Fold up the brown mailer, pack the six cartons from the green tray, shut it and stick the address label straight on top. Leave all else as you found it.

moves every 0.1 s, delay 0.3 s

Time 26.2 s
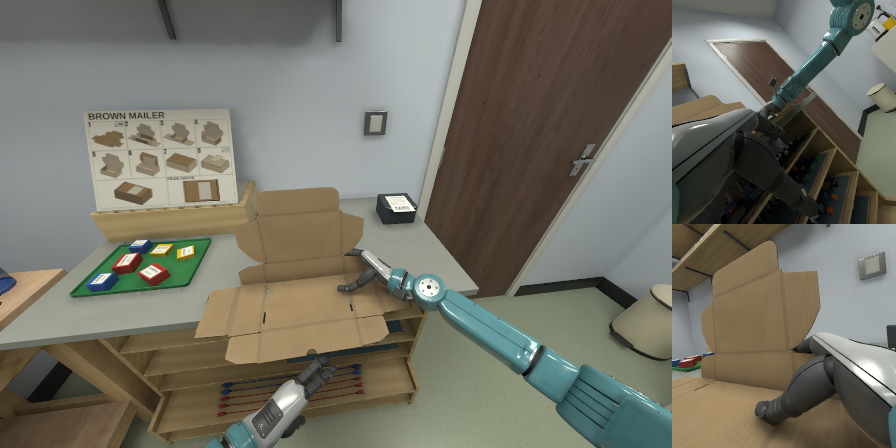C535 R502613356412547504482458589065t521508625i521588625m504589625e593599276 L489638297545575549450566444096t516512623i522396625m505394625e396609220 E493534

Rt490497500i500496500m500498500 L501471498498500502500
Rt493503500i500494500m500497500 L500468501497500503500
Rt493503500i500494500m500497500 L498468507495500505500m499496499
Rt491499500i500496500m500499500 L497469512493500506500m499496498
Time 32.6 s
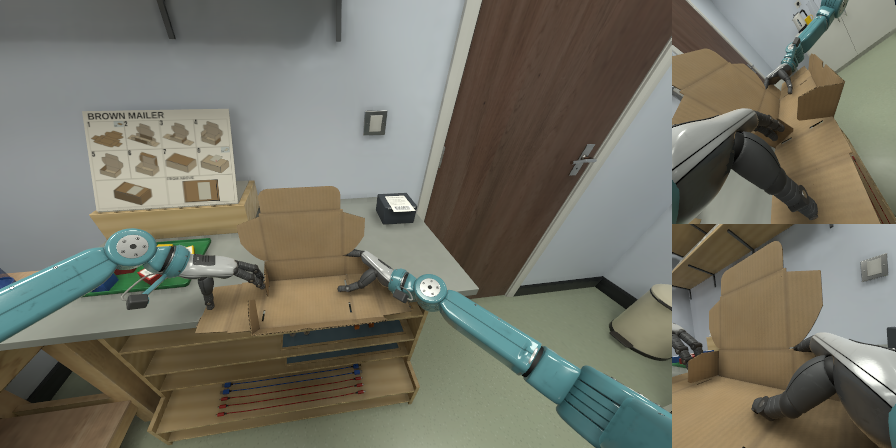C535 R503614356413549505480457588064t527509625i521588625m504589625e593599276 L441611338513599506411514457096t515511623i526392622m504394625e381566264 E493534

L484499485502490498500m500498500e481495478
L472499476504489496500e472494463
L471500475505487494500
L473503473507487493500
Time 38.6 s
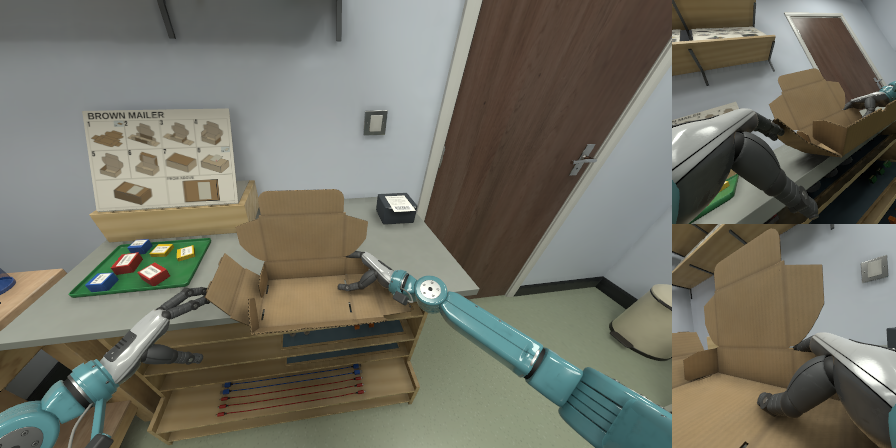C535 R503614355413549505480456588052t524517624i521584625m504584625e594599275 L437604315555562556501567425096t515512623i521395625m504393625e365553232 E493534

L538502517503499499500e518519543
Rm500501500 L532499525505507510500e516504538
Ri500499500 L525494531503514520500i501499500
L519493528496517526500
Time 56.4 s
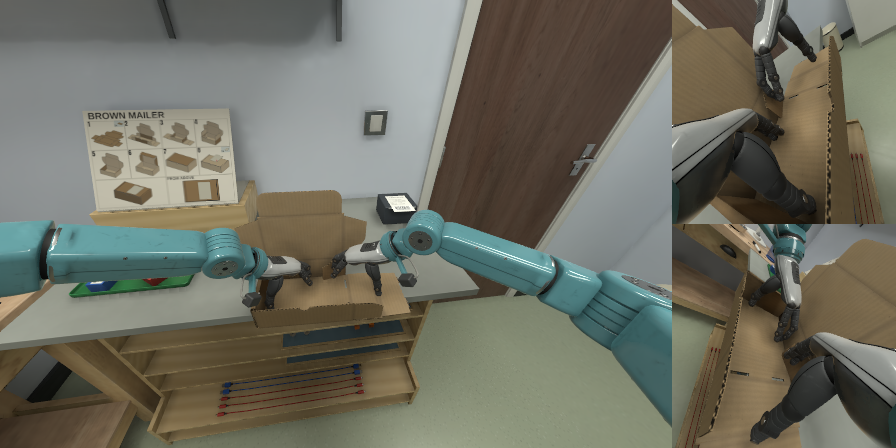C535 R515610344491599506413489549096t515488623i521606624m504606625e604569290 L471616341501600502429502429096t516509622i521396625m504393625e401538284 E493534

R548496485499489500500m500499500
R540497475499483498500
R530500463498481497500 Lm499502501
R513505458497483496500
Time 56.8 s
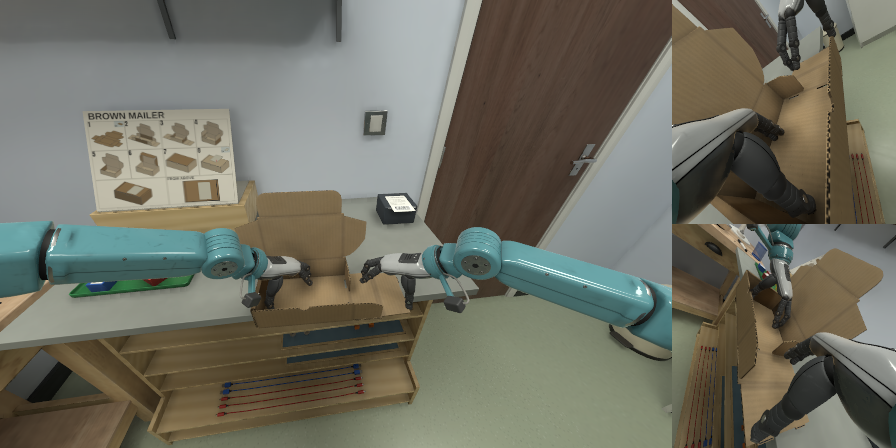C535 R531609337486598510417483553096t515488623i521606624m504607626e617565278 L471616342502600502429503429096t515509623i521396625m504393626e401538284 E493534

R497508461498487496500 Lt500499500
R479509477498492497500
R469506498 Lm498502500
R474503519
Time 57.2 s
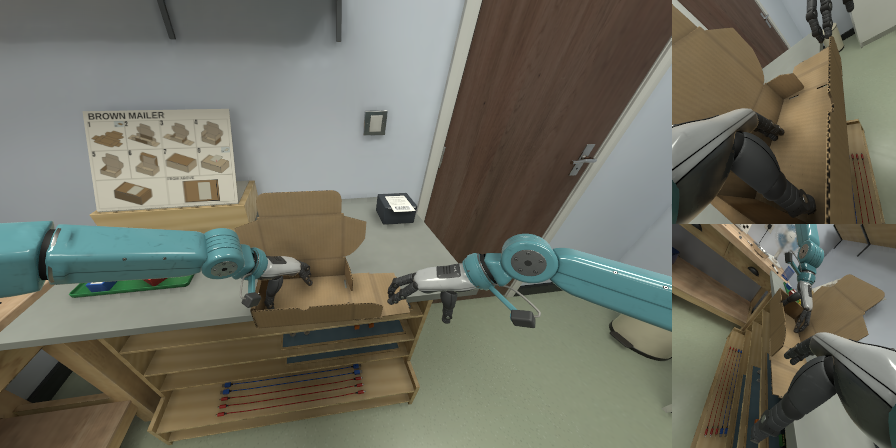C535 R544609321488599505405487530096t515488623i521606624m504606625e626559266 L471616342501600502429503429096t515509622i521396625m504394626e400539284 E493534

R484500532
R483499534e479506527 Lm499503501
R474499528
R467500517m499502499
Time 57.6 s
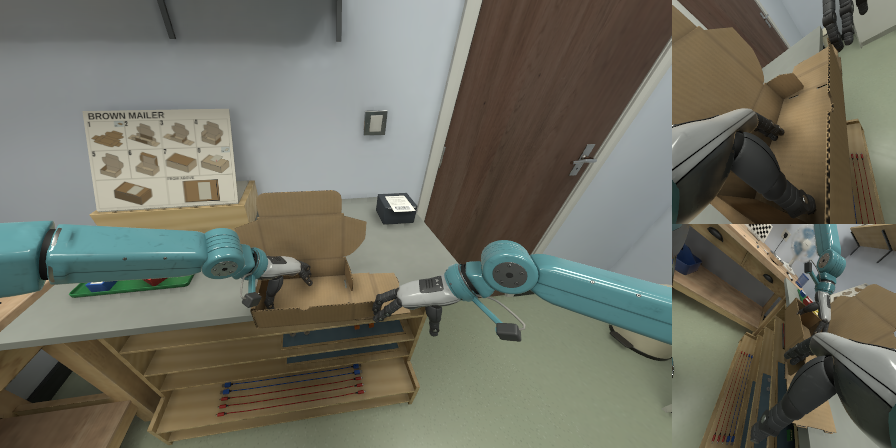C535 R535611320490599503404490526096t515488623i521606624m504606626e621563273 L471616341501600502429502429096t515509622i521396625m504393625e401538284 E493534

R464500507
R464501494 Lt500499501
R471501486
R497500496501502501500i501503499m500499500 Lm500503502
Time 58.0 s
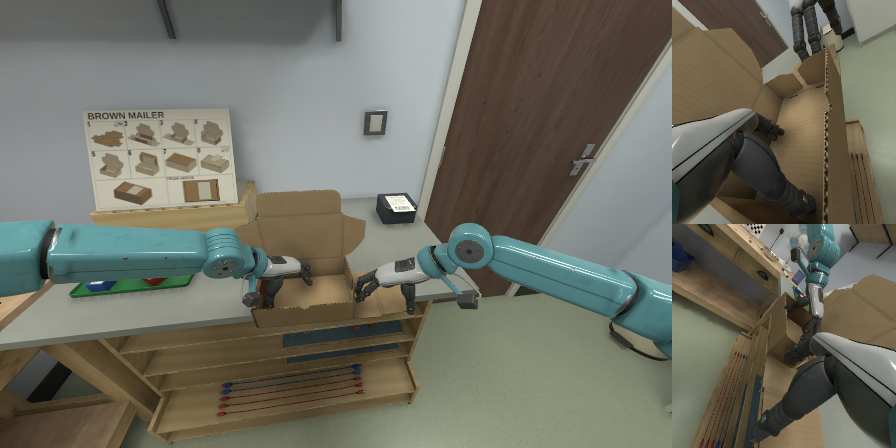C535 R525611331490599502404490526096t515488623i521605624m504606626e612566284 L471616341501600502429502429096t516508622i521396625m503393625e401538284 E493534

R523499511501505502500 Lt500499500
R538499510502515504500 Lm501503502
R541501499503524507500
R539502489505530508500i500499500 Lm500503501
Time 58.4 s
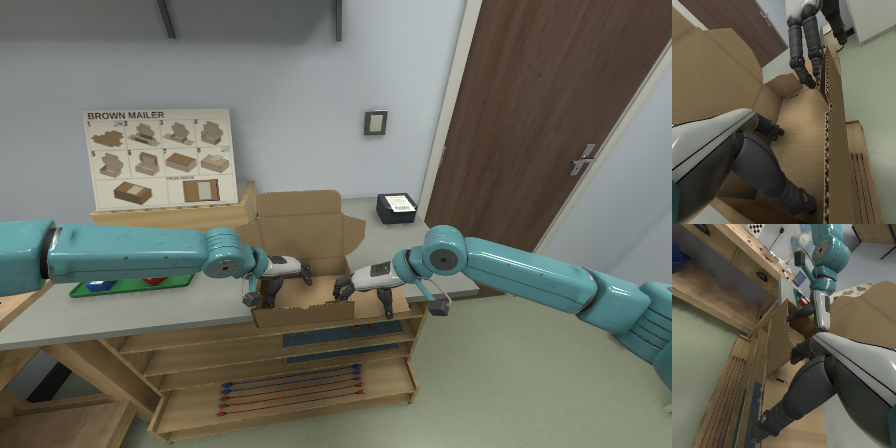C535 R515611328490599503404489527096t515488623i521606624m504607625e607569288 L471616342501600502429502429096t516508623i521396625m503393625e401538284 E493534

R533502485505530508500
R518501489503519506500
hold
hold
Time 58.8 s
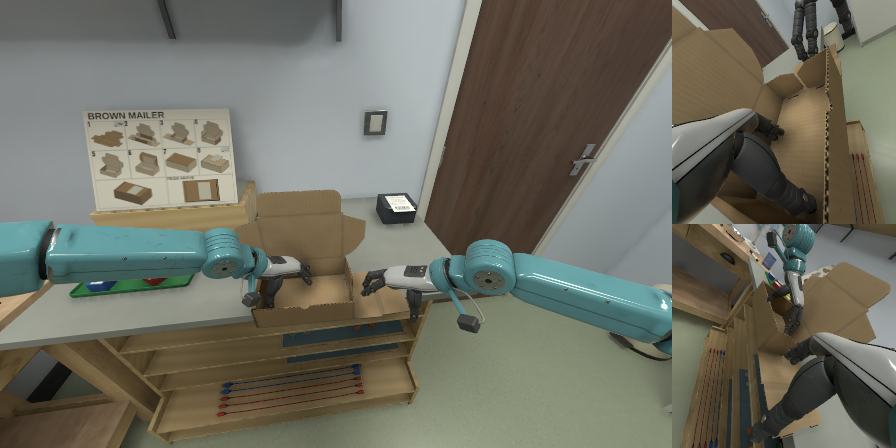C535 R533611328483598514421478558096t515488623i521606624m504606625e623564269 L471616342501600502430503429096t516508623i521396625m504394626e401538284 E493534

R500501501500500500500
hold
Lm501503501
hold
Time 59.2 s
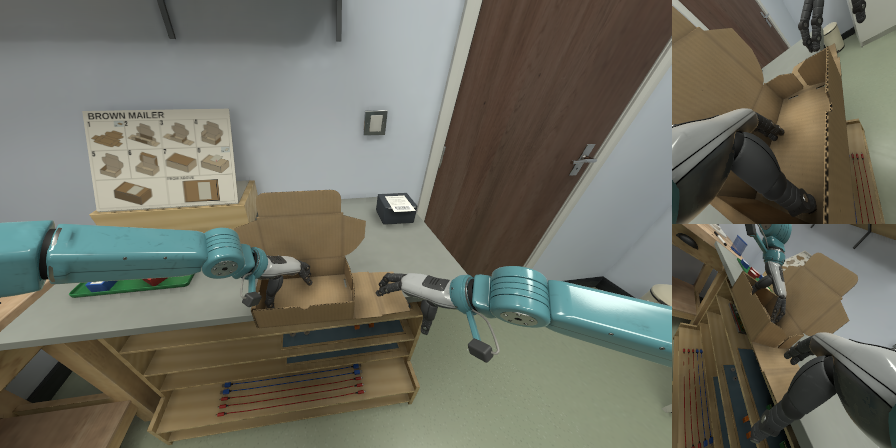C535 R536611326481597518429474566096t515488623i521606624m504606625e625564266 L471616342501600502430502429096t516509623i521396625m504394625e401538284 E493534

hold
Lt499499500
hold
hold
Lm500504501
hold
hold
Lt498499500
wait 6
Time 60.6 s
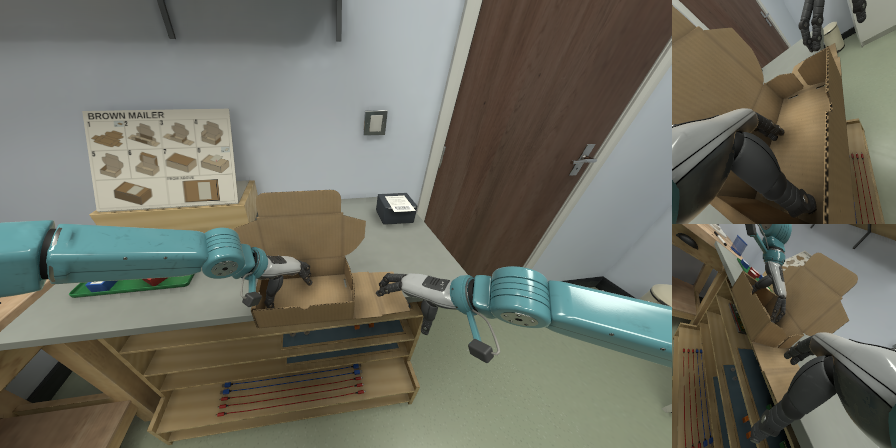C535 R536611326481597518429474566096t515488623i521606624m504606625e625564266 L471616342501600502430502429096t516509622i521396625m504393625e401538284 E493534

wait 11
Lm501505502
R500501501
R503504498503502502500
R508508492506503505500
R510509488507503507500
R510510487508503508500
R510510487508504508500
R510511487508503508500
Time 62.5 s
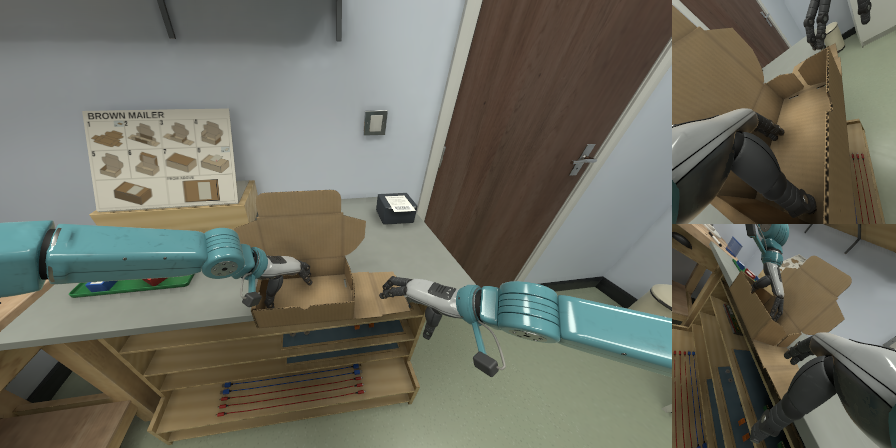C535 R538612324477594524433467566096t515488623i521606624m504606625e627563262 L471616342501600502430503429096t516509622i521396625m504394626e401538284 E493534

R509512487507502507500 Lm500505501
R509516487507502506500
R509518488507502506500
R509519488506502507500
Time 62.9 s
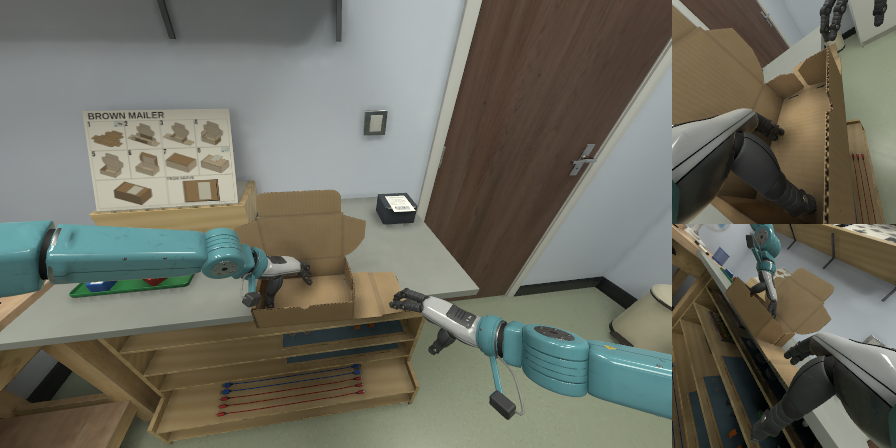C535 R542617318467587537441451564096t515488623i521606624m504606625e631562251 L471616342501600502430503429096t516509622i521396625m504394626e401538284 E493534

R509519488506502507500
R508524494507501506500e493531470
R506529502507501505500e489532483
R503531507506500505500e489525501
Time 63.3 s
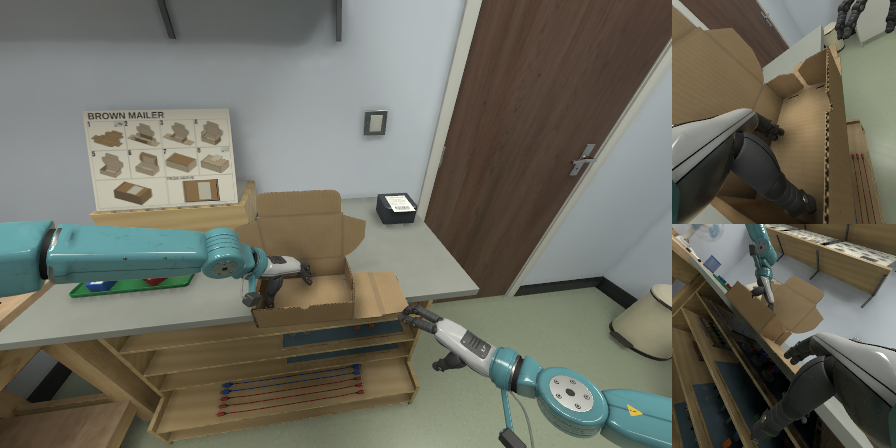C535 R546624313460580546448439560096t515488623i521606624m504606625e631569240 L471616342501600502430502429096t516509622i521396625m504394625e401538284 E493534

R499525514505500505500e490521511
R496518521503499503500e489520514
R496508525
R497498524500499500500
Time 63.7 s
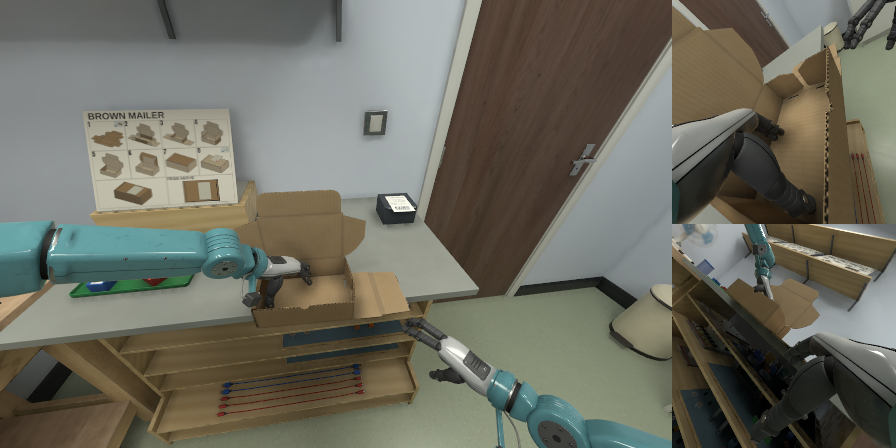C535 R547635316455572553454430555096t515488623i521606624m504606625e626580238 L471616342501600502430502429096t516509622i521396625m504394625e401538284 E493534

R499482516500498500500
R502465510500496500500
R498456505500494500500 Lm500504501
R492455503500494500500
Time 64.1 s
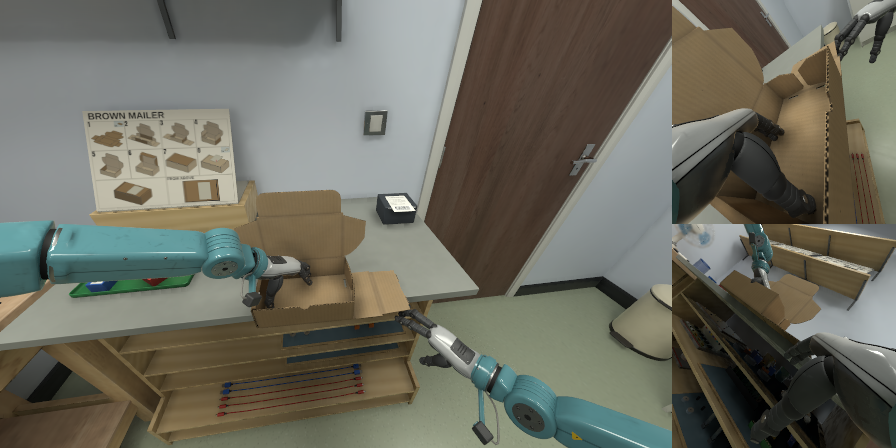C535 R546634325453570553453429553096t515488623i521606624m504606625e624583244 L471616342501600502430502429096t516509622i521396625m504394625e401538284 E493534

R486461502497497504500
R482466501494501508500m501502500e500501499
R481473500492505512500e497508499
R482481499491507514500m500501500
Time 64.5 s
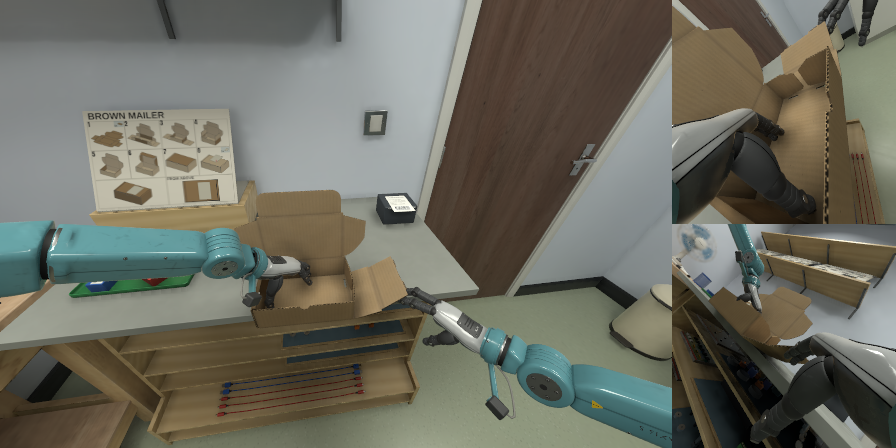C535 R544618326449571550450429550096t515488623i521606624m504605625e628573246 L471616342501600502430502429096t515509622i521396625m504394625e401538284 E493534

R483486500490509514500i500502500
R483488501489510514500m500499500
R479485501486513518500i501502499
R473483499483515523500i501502499
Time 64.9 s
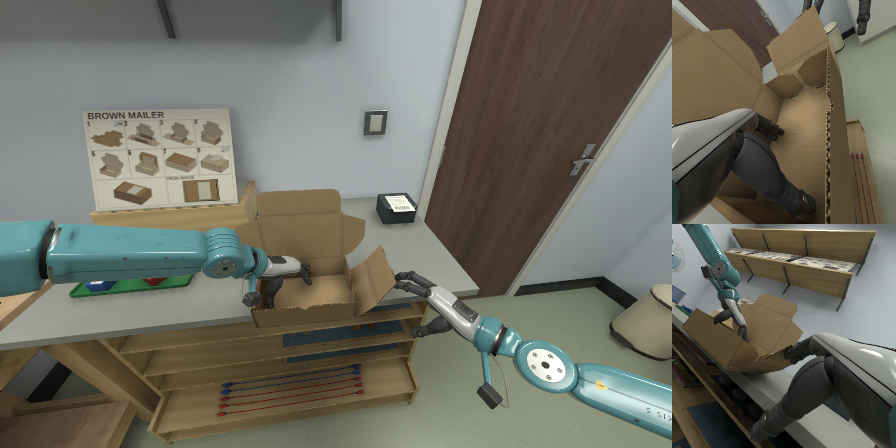C535 R535607326440566545470429563096t515488623i521605624m504607625e627574248 L471616342501600502430502429096t515509622i521396625m504394625e401538284 E493534

R467488498486514521500 Lm501504502
R464496499493511515500
R461501505499505507500e465541514
R460501511504499499500i501498500e467528523
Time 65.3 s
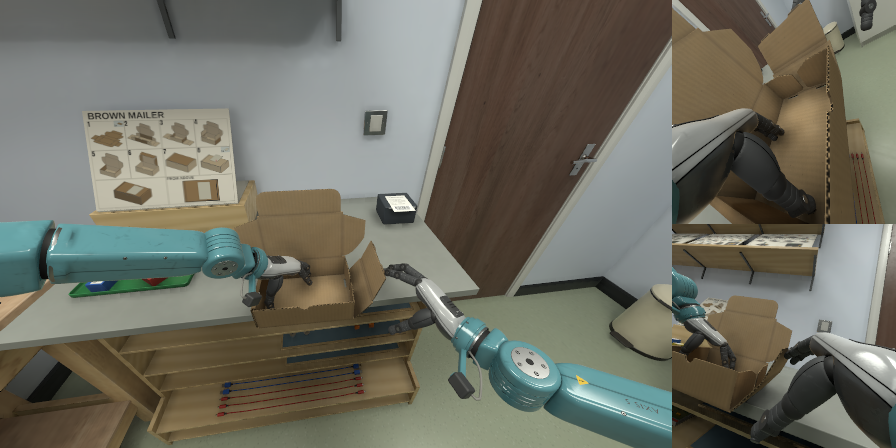C535 R526601325432558545499438579096t515488623i521606624m504606625e624579251 L471616342501600502430502429096t515509622i521396625m504394625e401538284 E493534

R464497519506491489500i501496501 Lm501505501
R471493524506485480500i500495501
R478493522500484475500i500494502
R482497514493486472500i500493502
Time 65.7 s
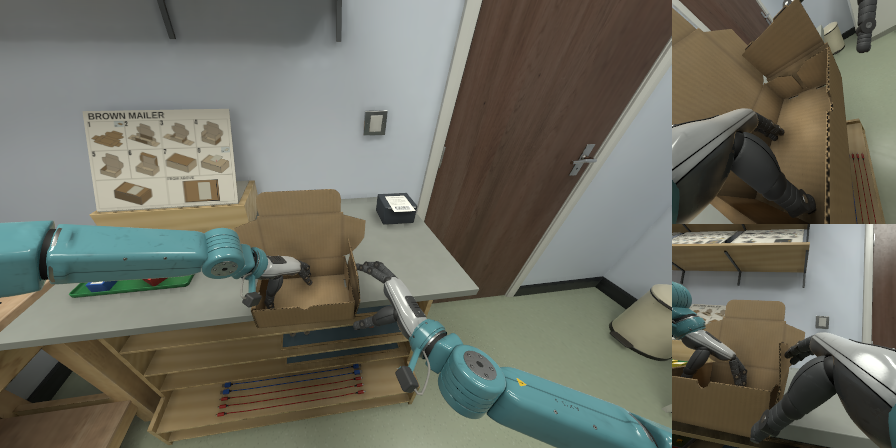C535 R508600329431555547503437578096t515488623i522605624m504606625e609596262 L471616342501600502430503429096t515508622i521396625m504393626e401538284 E493534

R486504509484489472500i500493502 Lt499499500
R488510508478492473500i500494502
R491515508474497474500i500496501e470458543
R493518506472502475500i500498500e462466538
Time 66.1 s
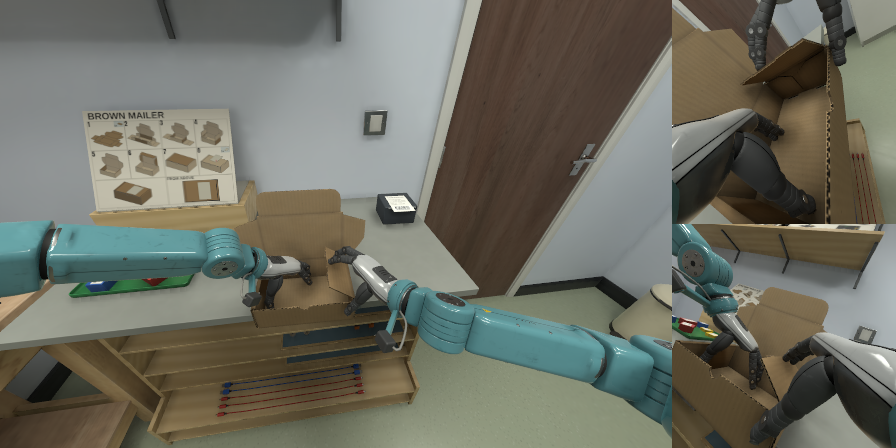C535 R501599335445577532469446578096t515487623i521598626m504606625e607583279 L471616342501600502430502429096t515509622i521396625m504394625e401538284 E493534

R496520503475508474500t501503501i500503499e456475532
R500522499479512471500i500511498
R502517498486510478500i500511498m499499501 Lt500499500
R501509499494505489500t500503501i500508498m498498501
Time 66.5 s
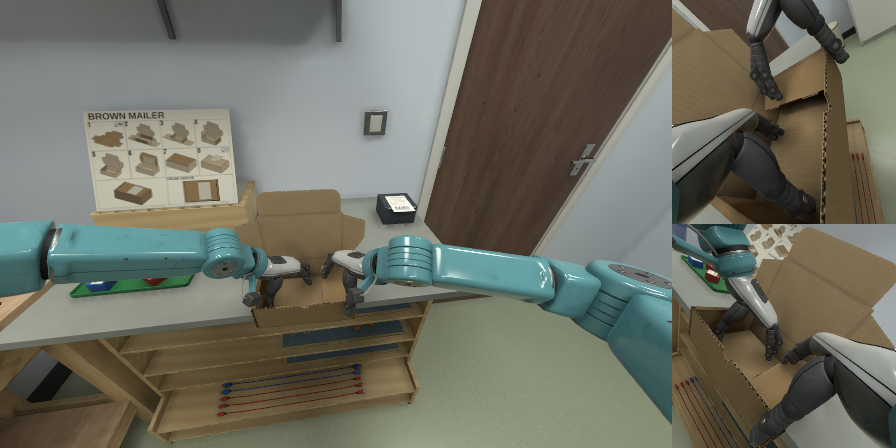C535 R499606336477597499456491589096t515486622i521593627m505607625e595567297 L471616342501600502430502429096t515509622i521396625m504394625e401538284 E493534

R501503501i500503499 Lm500505501
Rm498497501
hold
Rm498496501
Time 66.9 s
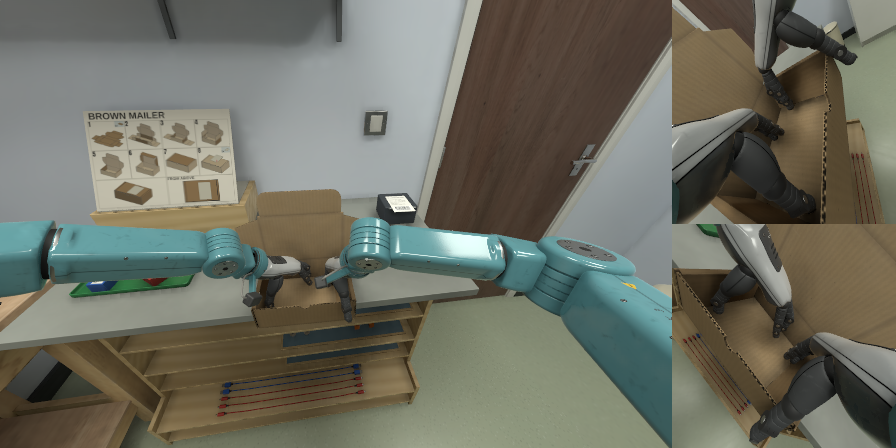C535 R500611335501599484466515593096t515487623i521605624m505608625e581562305 L471616342501600502430502429096t516508622i521396625m504393625e401538284 E493534

Rt500503501
Lm500505502
hold
Rm499497500
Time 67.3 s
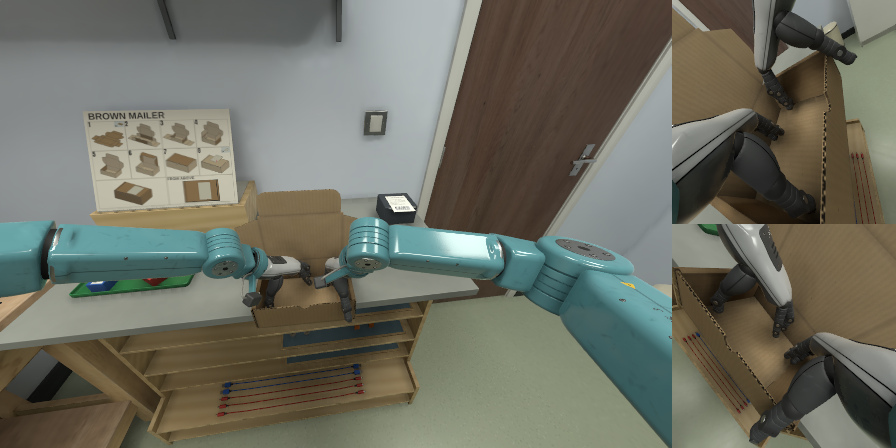C535 R500611335501599484466516593096t515487623i521606624m504607626e581562305 L471616342501600502430502429096t515508622i521396625m504393625e401538284 E493534

hold
Rt500504501
Rm500497500
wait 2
Rm499499500 Lm501506501
hold
Rt499502500
hold
Rm499500500
Lt500499501
Rt500501500
Rt500502500m499501500
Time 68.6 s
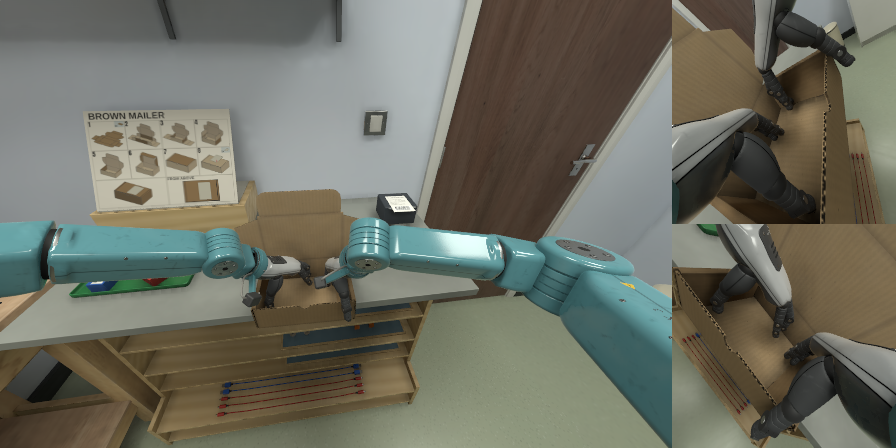C535 R500611335501599484466515593096t515491623i521606624m504605625e581562305 L471616342501600502430502429096t516508623i521396625m504394625e401539284 E493534

Rt500502500
Rm499502500 Lt501499500
Rt500501500
hold
Lm500505502
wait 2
Rm499501500
hold
R501503500498502498500 L497508498
R502504500497504494500m499501500 L494508497
R503504500498507494500 L492508497
R505502501501510496500t500500501 L491508497
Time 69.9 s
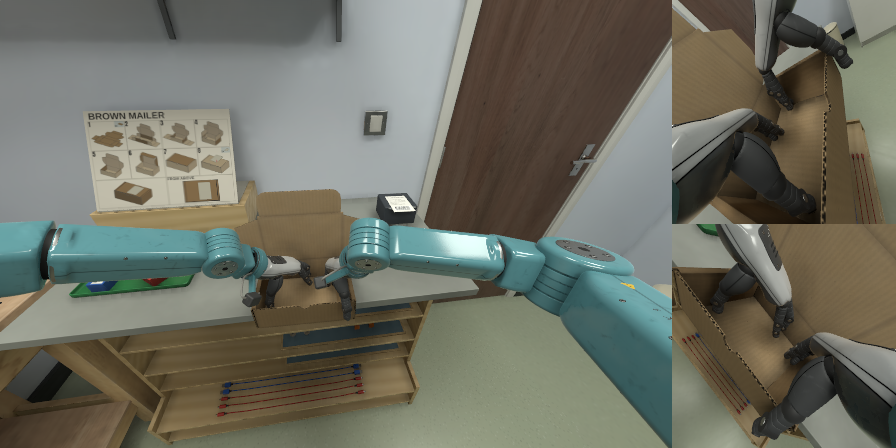C535 R500611335501599484466515593096t516492623i521606624m504606625e581562305 L471616342501600502429503429096t516508623i521396625m504394626e401538284 E493534

R507502502503511498500t500497501m497499501 L493508498t498502500m499507501
R508501504504511498500t500496500m496498501
R509499505506511497500t500496499m493497501
R509499504507512497500m492497501
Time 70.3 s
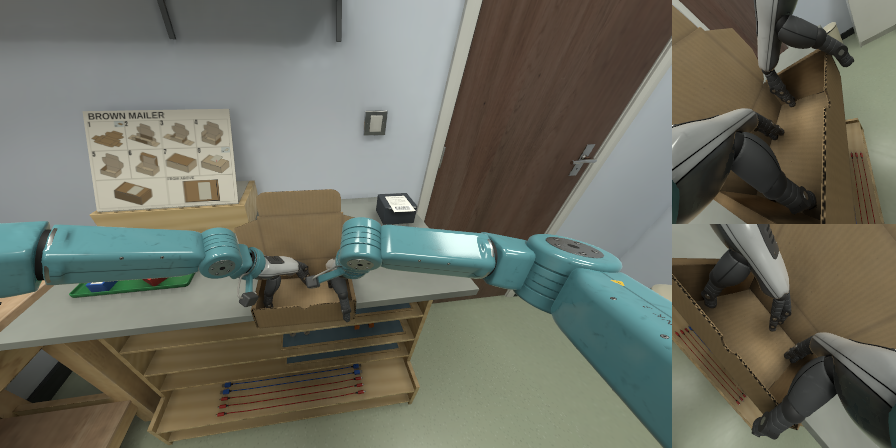C535 R502612334505598483477518596096t516492623i521606624m508609625e578562306 L469616341501600502429502429096t518506623i521396625m505392626e400538284 E493534

R509498505509512496500m490496500 Lt497502499m499507501
R508498505510511496500 Lm499506500
R507498505508508497500m489498500 Lt496503498
Rt500502501m489499500
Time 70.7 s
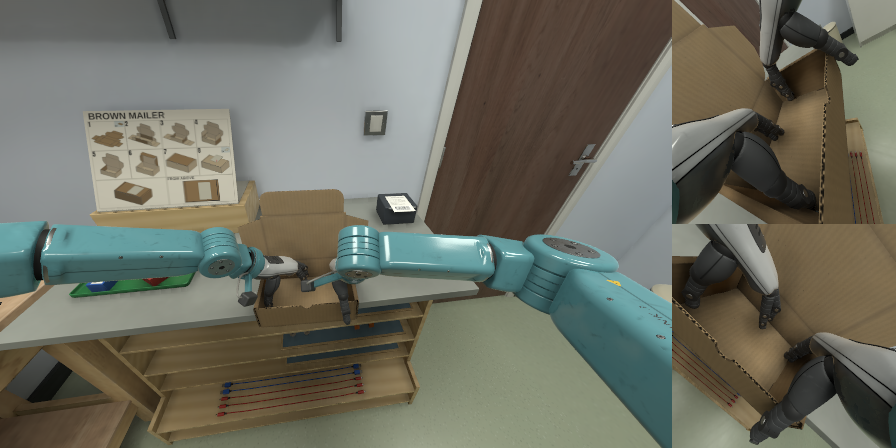C535 R503611335505599489487511598096t515487623i522606624m510607626e577562306 L470616341501600501429502429094t518504624i521396625m505394626e400538284 E493534

Rm491500500
Rt500504501m490501499 L494508498t496503499m499504501
Rm490501499 Lt495504499
Rt500506501m489501498 Lm499503502
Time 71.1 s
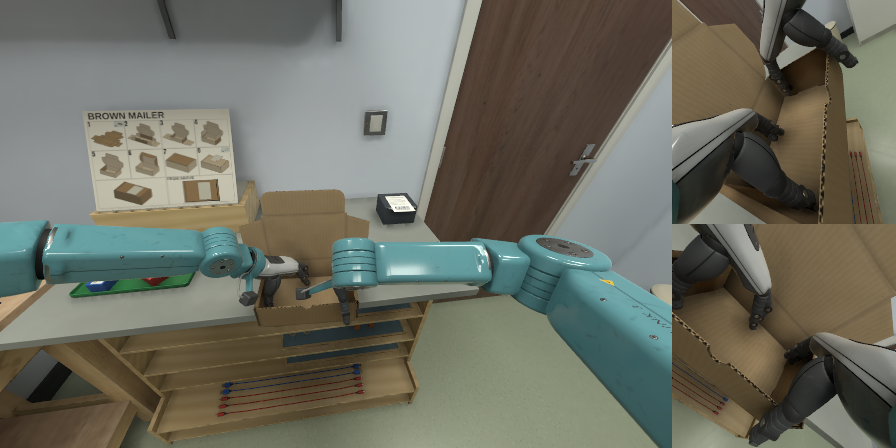C535 R504611335506600498494502600096t515485622i521606624m507604626e576562306 L470616341501600501429501429093t518504624i521396625m504396625e400538284 E493534

hold
Rt500504501m491502499 Lm499503501
Rt500503501m491502499 Lt494505498
Lm499502501
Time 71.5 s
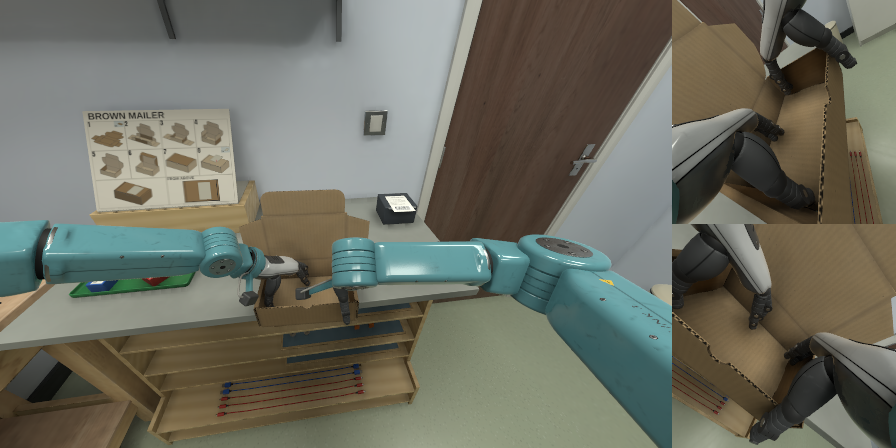C535 R504611336507600498494503600096t515488623i521606624m504605626e576562306 L470616341501600501430501429092t518502624i521396625m504395625e400538284 E493534

Rt500504501m491502499
Rm491503499
Rt500503500
R505499504 Lm499501501
Rt501501500 Lt494504498
Lm499500500
Rm492503498 Lt493505498
Rm492504498 Lm500499500
hold
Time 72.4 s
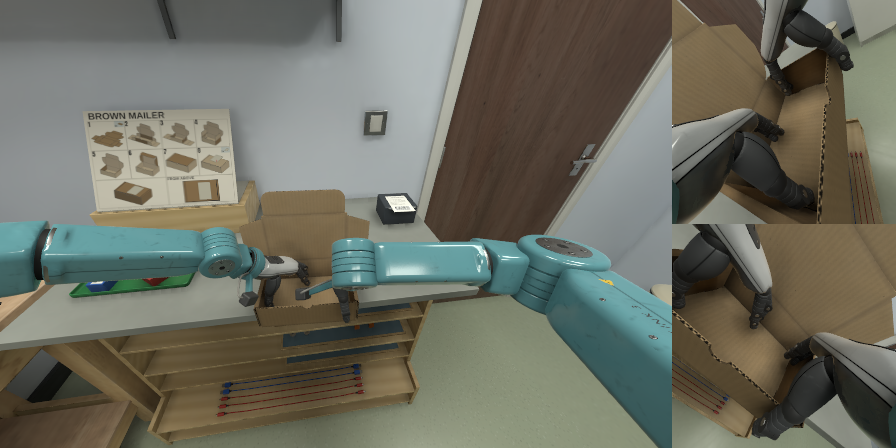C535 R504611335507600498494503600096t516492623i521606624m504605626e576562306 L470616341501600501430502429091t517502624i521396625m504395626e400538284 E493534

hold
Rt500501500
Lm499499500
Lm499498500
Rm493504499
Rt499501500m493505499
hold
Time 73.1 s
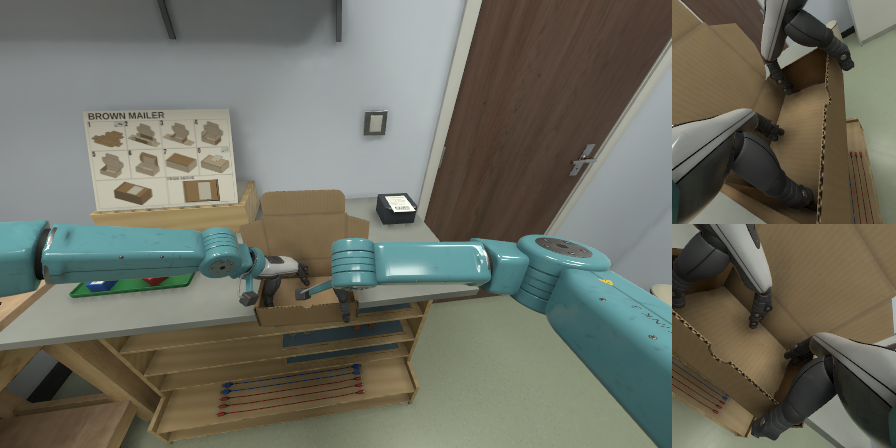C535 R504611335507600498494503600096t516492623i521606624m504606625e576562306 L470616341501600501430501429091t517501624i521396625m504395625e400538284 E493534

Lt493505498
Lm500498500
hold
Lm500497500
Lm500497501
hold
Rm494505499 Lt492506498
Lt492506498m499497500
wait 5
Rt500500501m494505498
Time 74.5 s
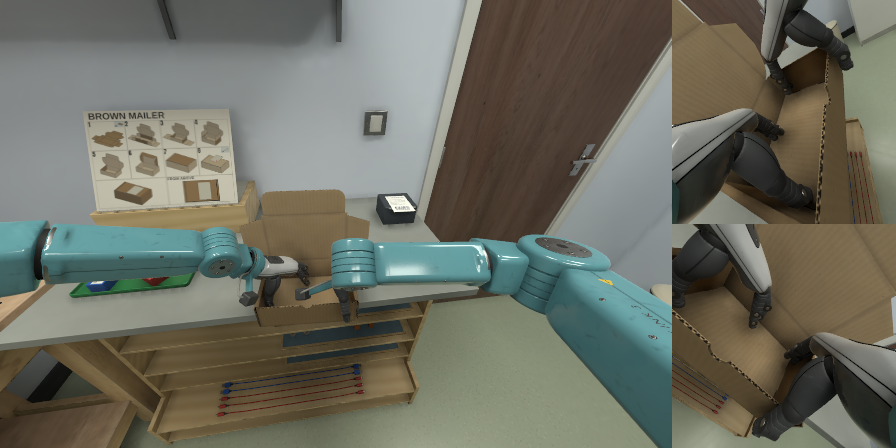C535 R504611335507600498494502600096t515492623i521606624m504606626e576562306 L470616341501600501430501429091t516500624i521396625m504393626e400538284 E493534

Lt493506498m500498499
Rt501501500
R502497504 L496509499
R497491502499503500500 L499509499
R495481499496502501500e495488504 L501509499
R499466495490500503500t499498501e503481503 L500508499499501500500
R508459490487499505500t499496501e513480500 L499508499
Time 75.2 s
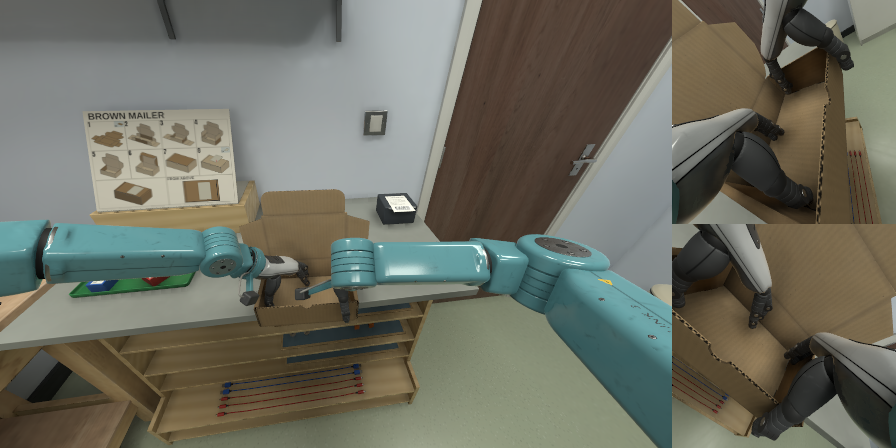C535 R503610335508600497495503600096t516493623i521606624m503608625e575561306 L470616341500600501430501428092t516501624i521396625m504393625e400538284 E493534

R521464486489499504500t499496500m498499500 Lm501498501
R526475486493499502500m498498501 Lt496503499m500498501
R517488492497500501500m502497501 Lt498503500
Rm505497501
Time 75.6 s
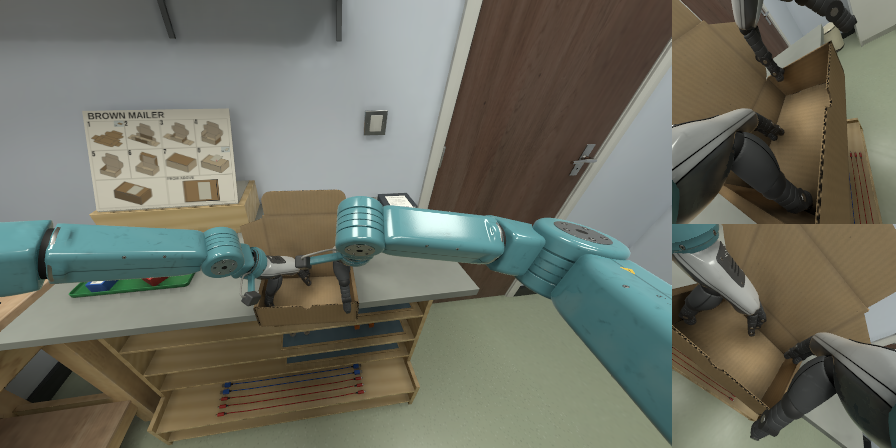C535 R506596331503598482493518598096t515489623i521606624m500611624e580554306 L471616341501600501430501429094t513504623i521396625m504393625e401538284 E493534

R500500501m505497501 Lt499503500
Lt500503499
hold
Lt501502499
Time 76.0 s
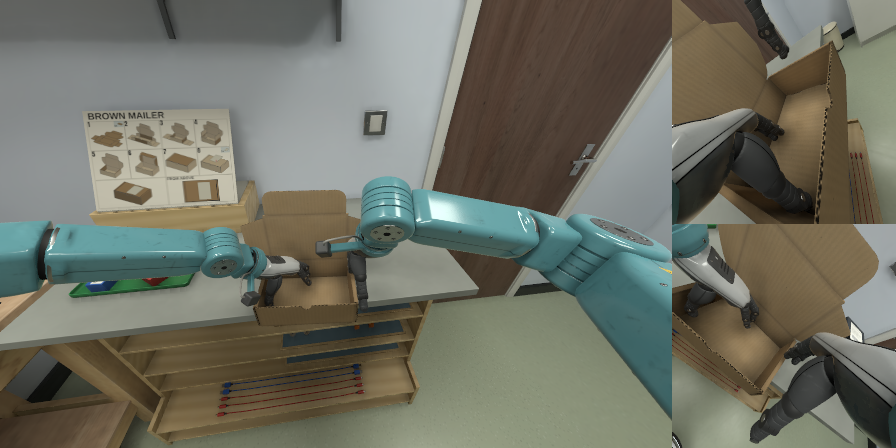C535 R511593328502598480492520598096t515488623i521606624m502608625e584553305 L471616341501600501430502429095t513505623i521396625m504393625e400538284 E493534

hold
R499501502 Lt502502500
hold
hold
Lt502503500
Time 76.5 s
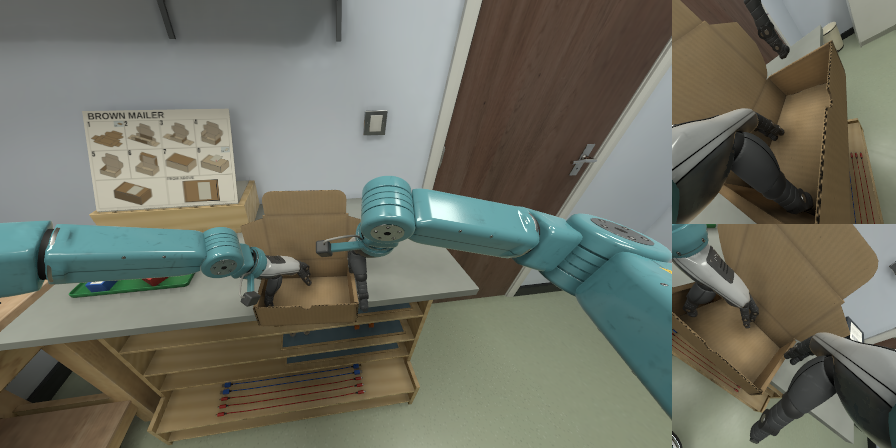C535 R511592328502598480493520598096t515488623i521606624m504606626e584553305 L471616341501600501429502429095t514505623i521396625m505393625e400538284 E493534

R500500501 Lt503503500m499499501
hold
hold
Lm498499500
Lt502501499
